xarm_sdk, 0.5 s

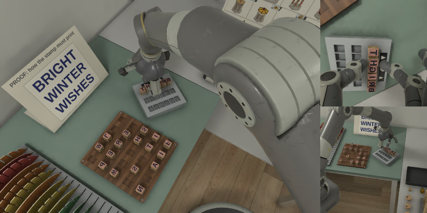R 730 29 59, 9 -1 -100, 99 -8 9, 23, tips 0 -24 176, 30 95 175, 0 22 178, -30 95 176. Camera 310 263 749, 40 -28 -87, -51 -86 5
arm.set_servo_cartesian([730.4, 28.8, 59.3, 174.8, -0.1, 85.2])
arm.set_gripper_position(126)
arm.move_thumb(0.0, -23.5, 175.7)
arm.move_index(30.3, 94.7, 175.4)
arm.move_middle(0.0, 22.4, 177.8)
arm.move_ring(-30.3, 94.8, 176.0)

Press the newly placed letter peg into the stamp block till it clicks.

arm.set_servo_cartesian([732.2, 28.7, 70.1, 176.3, -0.1, 85.2])
arm.set_gripper_position(130)
arm.move_thumb(0.0, -22.1, 175.8)
arm.move_index(30.3, 124.3, 157.0)
arm.move_middle(0.0, 20.2, 177.9)
arm.move_ring(-30.3, 124.2, 156.3)
